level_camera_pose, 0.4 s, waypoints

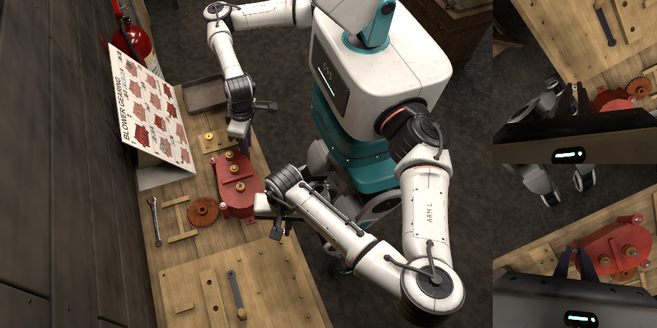R -67 907 625, 0 100 0, -27 0 -96, 21. L 30 875 338, 0 100 1, -100 0 8, 12. Base. Camera 1824, -6 85 53, 100 7 0
R483727406500600500473500404021 L508719335500600501400500508012 B500500500

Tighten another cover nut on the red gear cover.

R483727406500600500563500422021 L508719335500600501400500508000
